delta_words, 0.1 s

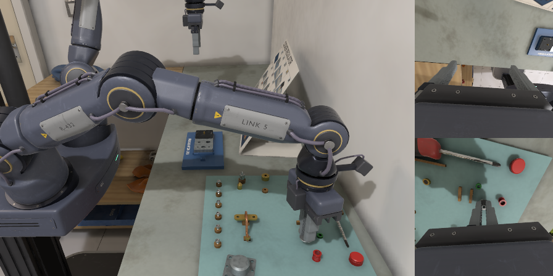R 179 461 455, 0 100 0, 24 0 -97, 8. L -48 249 1177, 0 100 0, -2 0 -100, 110. Base. Camera 1350, -2 47 88, 100 4 0

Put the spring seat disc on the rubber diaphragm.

R left 6 up 42 away 13 ccw 1 close 8 L right 0 B500500500
